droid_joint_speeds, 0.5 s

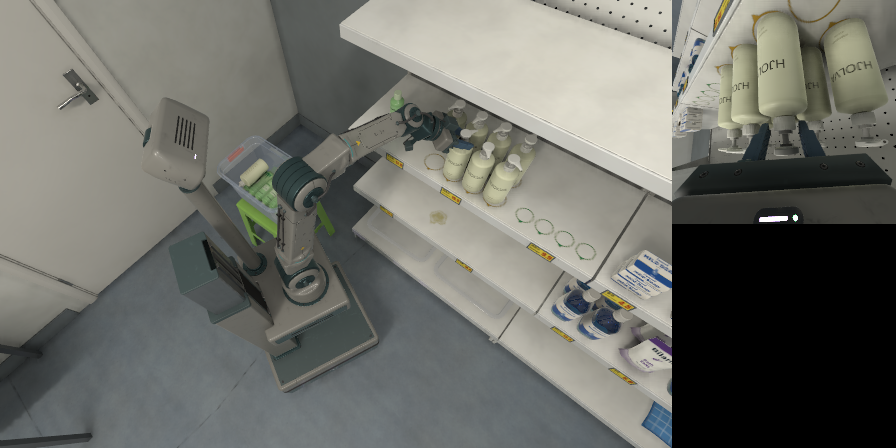R joints -3 8 12 99 -56 34 69, 661 50 1061, 80 -25 -55, 30 95 0, 41. Torso joints 328. Base. Camera 83 -446 1890, 13 45 -88, 90 -43 -9

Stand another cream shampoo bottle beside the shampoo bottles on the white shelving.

[-0.08, -0.27, 0.07, 0.13, 0.24, 0.29, -0.24, 0.63, 0.000, 0.000, 0.000, 0.000]
